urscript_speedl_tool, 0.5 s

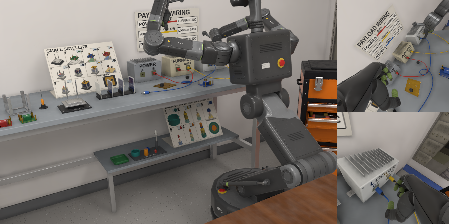R 304 450 2326, -24 95 21, 68 1 73, 18, tips 17 23 107, 17 71 108, 7 43 74, -10 40 66, -22 39 59. L -21 203 1958, 0 100 0, 7 0 -100, 18, tips 17 -24 107, 17 -70 108, 6 -43 74, -10 -40 66, -22 -39 60. Base. Camera 1341, -1 33 94, 100 4 0

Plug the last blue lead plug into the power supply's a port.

speedl(in_tool([-0.104, -0.071, -0.087, 0.34, 0.07, -0.98]), a=5) # right
rq_move(206) # right
set_thumb([0.000, 0.000, 0.000]) # right
set_index([0.000, 0.000, 0.000]) # right
set_middle([0.000, 0.000, 0.000]) # right
set_ring([0.000, 0.000, 0.000]) # right
set_little([0.000, 0.000, 0.000]) # right
speedl(in_tool([0.000, -0.001, 0.000, 0.00, 0.00, 0.00]), a=5) # left
rq_move(207) # left
set_thumb([0.000, 0.000, 0.000]) # left
set_index([0.000, 0.000, 0.000]) # left
set_middle([0.000, 0.000, 0.000]) # left
set_ring([0.000, 0.000, 0.000]) # left
set_little([0.000, 0.000, 0.000]) # left
set_base([0.000, 0.000, 0.000])
